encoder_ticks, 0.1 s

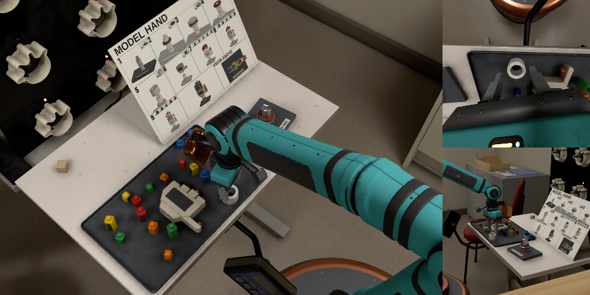R joints 24 -15 134 -1 61 -23, 420 -161 58, -1 -1 -100, 1 100 -1, 55. Camera 155 405 1089, 26 -52 -81, -90 -44 -1
2320,1878,3569,2042,2748,1783,55

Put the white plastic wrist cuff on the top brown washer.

2322,1879,3575,2046,2737,1774,55
